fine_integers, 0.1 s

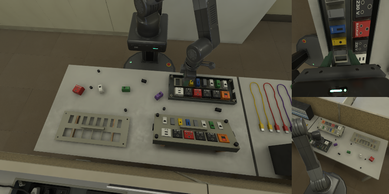R 417 239 769, 0 0 -100, 100 -1 0, 51. Base. Camera 843 76 1430, -41 -6 -91, -10 100 -2
41727,23939,76873,-22311,-22116,36,5072,0,0,0

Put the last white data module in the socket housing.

41939,22672,78828,-23128,-21277,69,5072,2,-11,0
